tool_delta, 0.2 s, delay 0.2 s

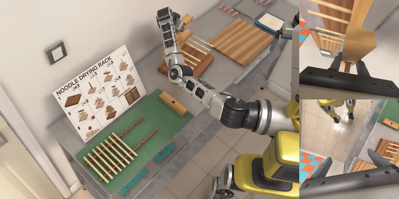R 546 809 829, 0 100 0, -99 0 17, 110. L 151 990 1181, 38 76 52, -80 0 60, 40. Base. Camera 1253, 0 81 59, 100 0 0

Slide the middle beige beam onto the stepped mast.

R500500500 L527500530499500499461 B500500500
